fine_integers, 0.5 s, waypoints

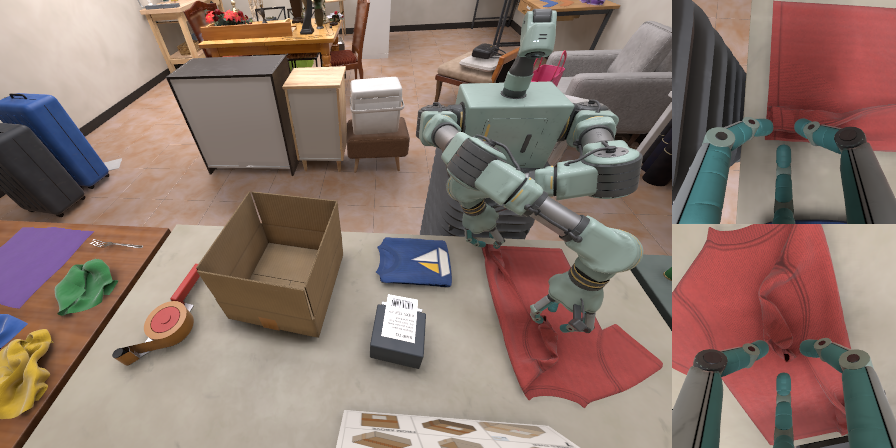R 575 33 874, 3 0 -100, -78 -62 -3, 41, tips 0 -28 147, 25 14 146, -25 14 146. L 322 -43 854, 0 50 -87, 85 46 27, 28, tips 0 22 147, 19 -11 146, -19 -11 146. Base. Camera 965 -385 1561, -69 -13 -71, -12 99 -7
57498,3341,87427,-28157,13582,-494,4093,0,-2807,14656,2508,1412,14634,-2493,1392,14650,32225,-4280,85371,-13657,-24621,-6648,2846,0,2224,14670,1922,-1145,14618,-1897,-1130,14628,0,0,0

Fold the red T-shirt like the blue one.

57542,3380,85924,-30074,8878,-517,4124,0,-2805,14661,2506,1402,14627,-2541,1427,14635,32215,-3881,84375,-13652,-24622,-6651,2842,0,2220,14674,1978,-1185,14607,-1928,-1074,14615,2,-1,-1
